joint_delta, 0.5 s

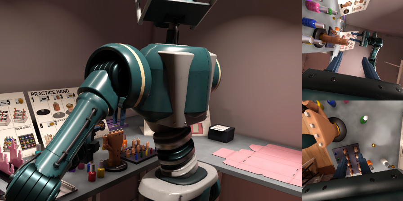R joints 102 49 -116 112 -88 72 -30, 420 -208 170, 0 1 -100, 100 1 0, 32. L joints -13 51 -36 129 137 -17 -19, 291 43 183, 38 -93 0, 0 0 100, 56. Torso joints 457. Base. Camera -479 772 527, 58 -79 -18, -79 -60 7

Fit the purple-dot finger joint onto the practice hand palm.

R447548459440458439403500
